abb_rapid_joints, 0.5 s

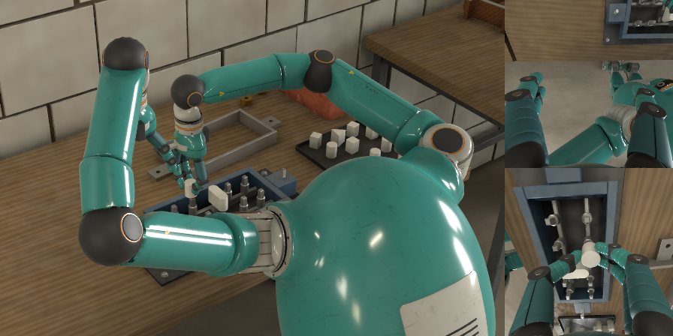R joints 129 18 -77 74 -76 90 -99, 439 147 962, 0 0 -100, 100 6 0, 17, tips 0 -17 145, 12 16 147, -12 18 146. L joints 79 131 -11 115 -37 115 -53, 244 365 1184, 0 0 -100, 0 -100 0, 126, tips 0 75 145, 12 -74 147, -12 -74 147. Torso joints 404. Base. Camera -869 859 2059, 68 -45 -58, -54 -84 2
T_ROB_R: MoveAbsJ [128.7,17.5,-77.5,74.4,-76.1,90.3,-99.0], vmax, fine, tool0;
T_ROB_R: g_MoveTo 16.7;
T_ROB_R: Set_thumb [0.0,-16.9,144.8];
T_ROB_R: Set_index [11.5,16.3,146.5];
T_ROB_R: Set_middle [-11.5,17.6,146.3];
T_ROB_L: MoveAbsJ [79.4,131.0,-11.4,115.2,-37.2,115.0,-53.2], vmax, fine, tool0;
T_ROB_L: g_MoveTo 126.1;
T_ROB_L: Set_thumb [0.0,75.1,145.4];
T_ROB_L: Set_index [11.5,-74.1,146.5];
T_ROB_L: Set_middle [-11.5,-74.1,146.5];
Set_torso [404.5];
Set_base [0.0,0.0,0.0];

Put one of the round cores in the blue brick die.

T_ROB_R: MoveAbsJ [128.8,18.4,-77.9,77.6,-77.5,89.1,-96.8], vmax, fine, tool0;
T_ROB_R: g_MoveTo 1.7;
T_ROB_R: Set_thumb [0.0,2.2,136.2];
T_ROB_R: Set_index [11.5,0.3,140.0];
T_ROB_R: Set_middle [-11.5,1.6,140.3];
Set_base [-0.1,-0.1,0.0];
